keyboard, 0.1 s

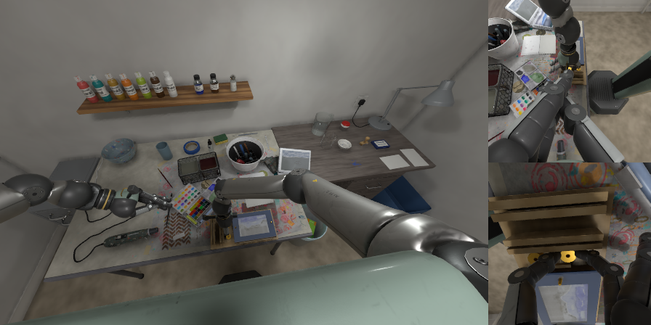R -87 861 281, 0 100 -1, -14 1 99, 19, tips 0 -22 145, 23 98 133, 0 15 145, -23 97 134. L -284 564 243, 73 68 12, 11 6 -99, 0, tips 0 -22 143, 23 -3 154, 0 -32 158, -23 -10 156. Base. Head -9 52. Camera 888, 0 78 62, 100 0 0

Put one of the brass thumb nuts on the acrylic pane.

R> d1 r2 x16 index 0 -3 2 ring 0 -2 1
